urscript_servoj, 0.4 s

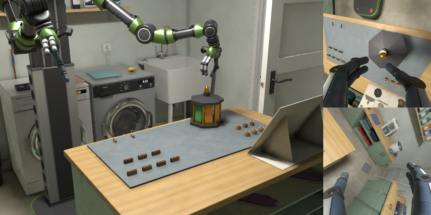R joints 2 51 73 15 -107 23, 846 -223 1348, 80 -4 -59, 53 -41 74, 126, tips 0 -75 146, 12 74 147, -12 74 147. L joints 43 46 56 -17 -89 -127, 551 652 1142, 5 -32 -95, -13 94 -32, 38, tips 0 28 145, 12 -27 147, -12 -27 147. Torso joints 841. Base. Camera 1947 -536 1573, -80 51 -32, 54 84 -2
servoj([0.0399, 0.8836, 1.2827, 0.2630, -1.8728, 0.4014]) # right
rq_move(0) # right
set_thumb([0.000, -0.075, 0.146]) # right
set_index([0.012, 0.074, 0.147]) # right
set_middle([-0.012, 0.074, 0.147]) # right
servoj([0.7520, 0.7946, 0.9763, -0.2949, -1.5486, -2.2125]) # left
rq_move(179) # left
set_thumb([0.000, 0.028, 0.145]) # left
set_index([0.012, -0.027, 0.147]) # left
set_middle([-0.012, -0.027, 0.147]) # left
set_torso([0.841])
set_base([0.000, 0.000, 0.0000])

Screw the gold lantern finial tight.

halt
